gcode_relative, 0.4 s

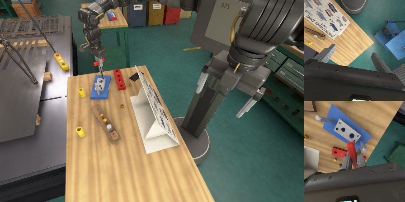R 427 -620 1023, 0 0 -100, 8 -100 0, 15. L 510 133 1340, 0 0 -100, 0 100 0, 110. Base. Camera 845 163 1635, -52 -40 -76, -67 74 6

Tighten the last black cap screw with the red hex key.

T1 G91 G1 X-0.1 Y0.4 Z0.0 A-0.2 B0.0 C-19.5 S0.0
